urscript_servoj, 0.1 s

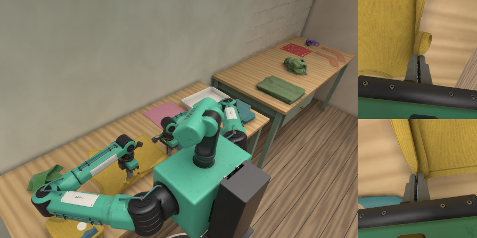R joints 73 52 -88 124 79 -88 -18, 441 -205 844, -7 0 -100, 100 1 -7, 4. L joints 74 33 -81 124 82 -97 0, 420 83 898, -6 -1 -100, -100 -1 6, 3. Torso joints 594. Base. Camera -313 540 1946, 54 -57 -62, -69 -72 6
servoj([1.2750, 0.8989, -1.5278, 2.1643, 1.3727, -1.5378, -0.3122]) # right
rq_move(246) # right
servoj([1.2895, 0.5761, -1.4082, 2.1627, 1.4358, -1.7012, -0.0006]) # left
rq_move(248) # left
set_torso([0.594])
set_base([0.000, 0.000, 0.0000])

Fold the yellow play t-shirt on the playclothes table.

servoj([1.2824, 0.8788, -1.5159, 2.1001, 1.4584, -1.5652, -0.3605]) # right
rq_move(252) # right
servoj([1.2984, 0.5641, -1.3879, 2.0543, 1.5139, -1.7172, -0.0882]) # left
rq_move(252) # left
set_base([0.000, 0.000, 0.0001])
